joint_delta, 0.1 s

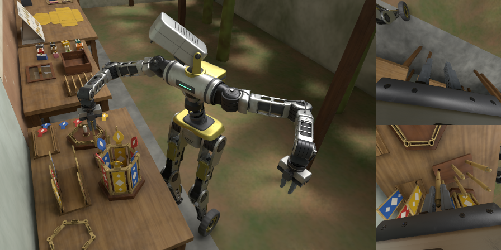R joints 49 64 -49 102 75 -97 -33, 423 -354 225, 0 0 -100, -89 45 0, 11. L joints 81 113 -73 94 94 -98 -33, 219 612 342, 0 0 -100, 26 97 0, 27. Torso joints 474. Base. Camera 1058 740 1233, -62 -46 -63, -63 77 5

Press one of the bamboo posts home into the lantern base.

R517520515476520481460489 B500500500
